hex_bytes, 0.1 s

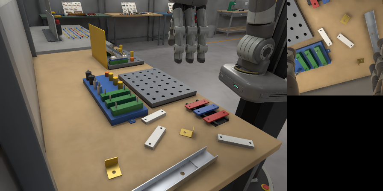R 110 126 534, 0 100 0, 12 0 -99, 152, tips 0 -92 176, 30 90 178, 0 90 178, -30 90 178. Base. Camera 1282, 1 48 87, 100 -3 0

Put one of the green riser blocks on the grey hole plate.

7997A88508018019550008008408008007B38008007B38008007B3800800800800
